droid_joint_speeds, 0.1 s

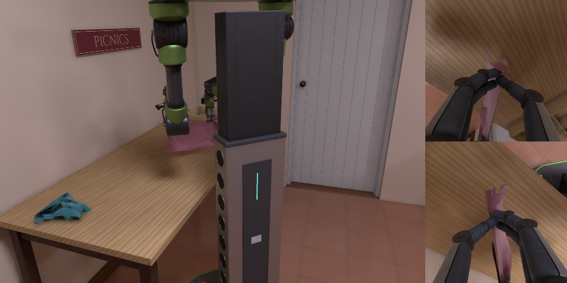R joints -19 5 106 -17 -69 -158, 557 -97 213, 10 0 -100, -99 6 -10, 0, tips 0 -5 145, 12 2 146, -12 6 147. L joints -14 5 107 -12 -67 -164, 564 127 214, 10 0 -99, 99 3 10, 0, tips 0 8 144, 12 -4 147, -12 -4 146. Torso joints 788. Base. Camera -1118 542 726, 88 -34 -34, -38 -93 -3

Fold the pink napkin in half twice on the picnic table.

[0.14, 0.16, -0.22, 0.15, 0.17, -0.18, 1.00, 0.000, 0.000, 0.000, 0.000, 0.000, 0.000, 0.000, 0.000, 0.000, -0.02, 0.20, -0.26, -0.06, 0.08, 0.08, 1.00, 0.000, 0.000, 0.000, 0.000, 0.000, 0.000, 0.000, 0.000, 0.000, 0.000, 0.000, 0.000, 0.00]
